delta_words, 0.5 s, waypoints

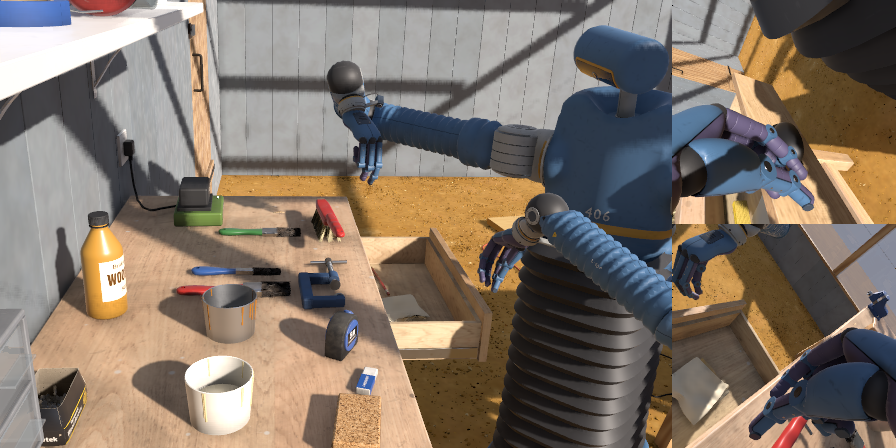R 85 422 1470, 0 100 0, 43 0 -90, 10, tips 17 24 144, 15 64 142, 6 35 81, -9 31 70. L 385 634 1351, -32 95 -4, 11 0 -99, 8, tips 15 -30 144, 23 -53 142, 6 -53 142, -10 -53 138. Camera 742, 1 35 94, 100 -3 0

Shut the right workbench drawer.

R right 1 close 1t499494498i500500500m500500501r500500500 L right 6 down 53 away 18 tipnear 1 tipleft 9 open 1t500501500i500499500m500500500r500500500
